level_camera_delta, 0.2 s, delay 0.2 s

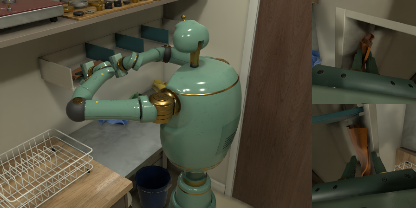R -267 607 1501, -78 38 50, 32 92 -21, 39. L -389 610 1424, -74 34 58, -27 -94 21, 11. Base. Camera 1919, 0 48 88, 100 1 0

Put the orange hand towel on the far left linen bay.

R517476501493496488503 L500500500500500500495 B500500500
